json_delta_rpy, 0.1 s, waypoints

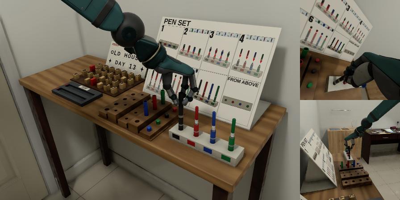R 660 -194 920, 2 -7 -100, 97 -25 4, 2, tips 15 37 124, 24 52 126, 6 56 125. Camera 323 -692 1257, 39 78 -48, 88 -48 -7

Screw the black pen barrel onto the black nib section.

{"arm": {"position": {"x": 12.9, "y": 8.8, "z": -2.8}, "rotation": {"roll": -2.9, "pitch": 8.4, "yaw": 9.9}, "grip": 0.00, "thumb": {"thumb_x": 0.0, "thumb_y": 8.9, "thumb_z": -3.0}, "index": {"index_x": -1.7, "index_y": -4.1, "index_z": -1.4}, "middle": {"middle_x": 0.1, "middle_y": -5.4, "middle_z": -2.4}}}
